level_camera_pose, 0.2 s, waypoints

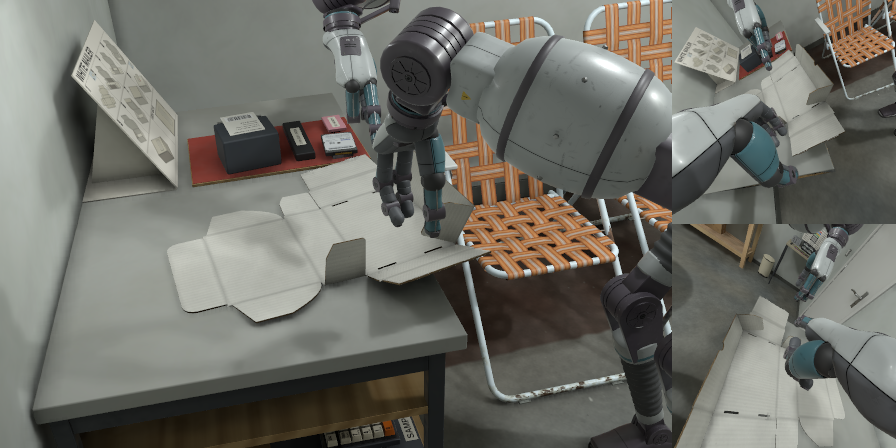R 15 496 1179, 0 100 0, 5 0 -100, 0, tips 36 102 108, 37 177 119, 7 36 99. L 80 482 840, 9 98 -17, 40 -20 -90, 54, tips 22 -20 153, 30 -102 154, 6 -86 155. Base. Camera 1470, -3 50 86, 100 6 0
R504624545500600500505500400000t500500500i500500500m500500500 L520620460509598483540480410054t500500500i500500500m500500500 B500500500

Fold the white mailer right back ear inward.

Rm500502495 L512624470505599490537489408047t499496500i500511500m500501500
